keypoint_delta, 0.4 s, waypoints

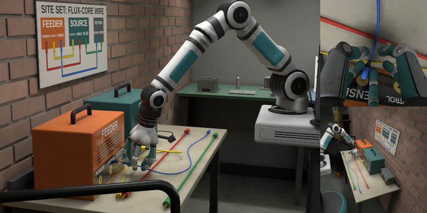R -77 513 1524, -22 97 5, -75 -13 -65, 38, tips 0 -27 146, 25 -8 146, 16 22 146, -16 22 146, -26 -8 147. Base. Camera 1359, 0 20 98, 100 -1 0

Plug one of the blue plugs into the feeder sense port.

R506507501480496492500498509t500508500i494501500m496494500r504495500l507503500 B500500500
